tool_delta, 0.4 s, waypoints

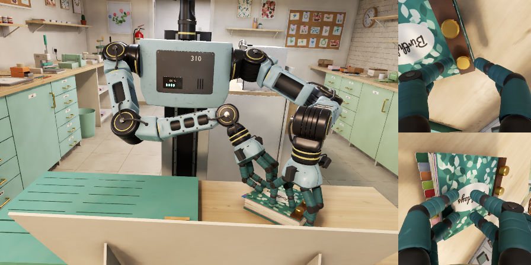R 206 382 672, 51 76 -39, 61 -64 -46, 14, tips 19 -15 131, 19 15 131, -19 15 131, -19 -15 131. L 247 384 554, 0 100 0, 50 0 -87, 28, tips 18 20 131, 19 -24 131, -19 -56 131, -19 56 131. Base. Camera 441, 1 33 94, 100 -4 0

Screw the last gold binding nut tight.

R498493509501500500514t500486503i500500500m500499500r500480504 L504508501500500456500t500500500i500499501m500500500r500500500 B500500500
